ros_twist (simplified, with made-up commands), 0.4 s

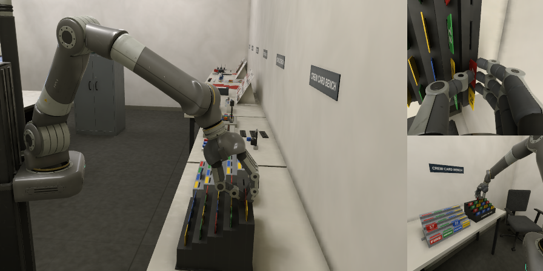R 605 -418 168, 43 -15 -89, 84 -29 46, 0, tips 0 -14 176, 30 10 178, 0 10 178, -30 9 178. Base. Camera 248 -1273 567, 26 93 -26, 97 -26 2

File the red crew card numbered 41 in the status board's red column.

twist: {linear: {x: 0.004, y: -0.002, z: 0.036}, angular: {x: 0.13, y: 0.34, z: 0.00}}
gripper: {position: 0.000}
thumb: {thumb_x: 0.000, thumb_y: 0.019, thumb_z: -0.013}
index: {index_x: 0.000, index_y: -0.006, index_z: -0.004}
middle: {middle_x: 0.000, middle_y: -0.003, middle_z: -0.007}
ring: {ring_x: 0.000, ring_y: -0.006, ring_z: -0.007}
cmd_vel: {linear: {x: 0.000, y: 0.000}, angular: {z: 0.000}}
